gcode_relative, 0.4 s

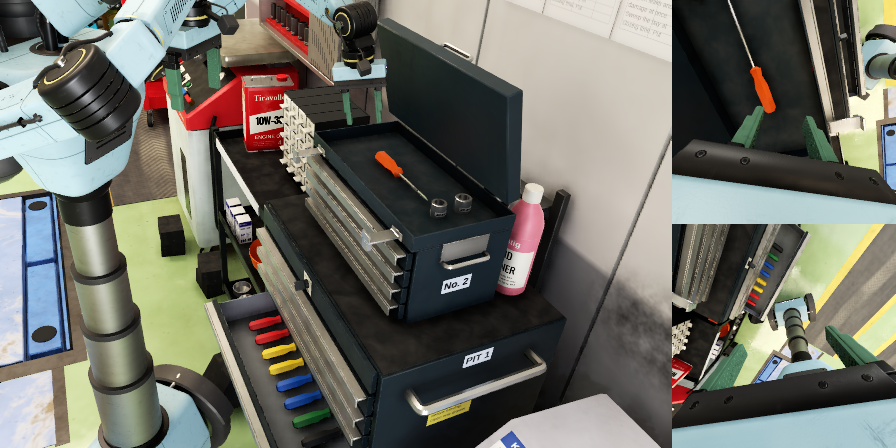R 291 20 1439, 0 0 -100, 0 -100 0, 110. L 511 336 1314, 18 0 -98, -96 -23 -18, 54. Camera 847 -816 1825, -26 79 -56, 93 35 6

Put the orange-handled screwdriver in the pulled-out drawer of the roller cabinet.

T2 G91 G1 X31.0 Y1.5 Z-28.3 A-2.3 B-1.0 C22.6 S54.3
